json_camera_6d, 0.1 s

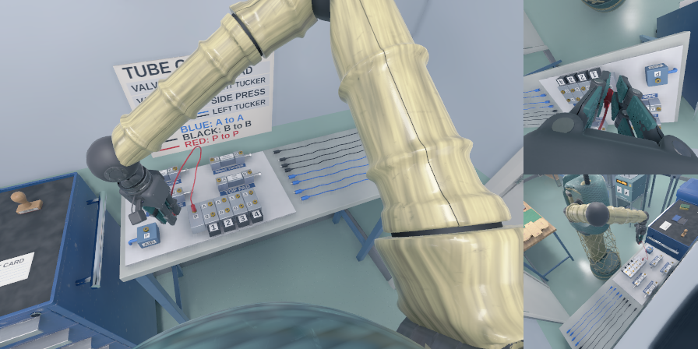R -243 102 656, 15 57 81, -97 -9 23, 14. Base. Head -18 47. Camera 764, 0 -68 -73
{"arm": {"position": [-0.243, 0.102, 0.656], "rotation": [-0.201, 0.820, -0.536, -0.969, -0.085, 0.233], "gripper": 0.014}, "base": [0.000, 0.000, 0.000], "head": [-0.314, 0.820]}

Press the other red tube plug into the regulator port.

{"arm": {"position": [-0.302, 0.113, 0.671], "rotation": [-0.454, 0.786, -0.420, -0.877, -0.311, 0.367], "gripper": 0.008}, "base": [0.000, 0.000, 0.000], "head": [-0.314, 0.820]}
